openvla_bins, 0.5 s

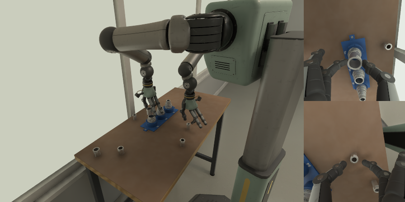R 223 115 1057, 6 90 43, 63 30 -72, 38, tips 0 -29 145, 23 103 129, 0 27 146, -23 103 129. L -16 45 1078, 5 90 43, -64 -30 71, 32, tips 0 27 145, 23 -79 144, 0 -23 146, -23 -87 141. Base. Camera 645, -5 -90 -44

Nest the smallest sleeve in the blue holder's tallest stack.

128 128 128 128 128 128 76 128 128 128 128 128 128 128 128 128 128 128 128 136 131 135 128 128 128 35 128 128 128 128 128 128 128 128 128 128 128 128 128 128 128
